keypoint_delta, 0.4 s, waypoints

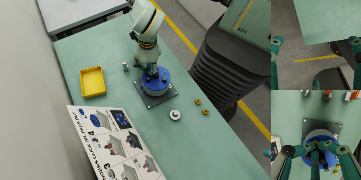R 14 551 361, -1 100 0, 100 1 10, 10, tips 0 -11 145, 11 7 146, -13 5 146. L 387 472 -29, 0 100 0, -73 0 69, 142, tips 0 82 147, 71 -41 147, -71 -41 147. Base. Camera 689, -6 90 43, 100 6 0

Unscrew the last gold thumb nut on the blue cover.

R499504501523501485480500516t500506497i489493494m512495494 L500500500 B500500500
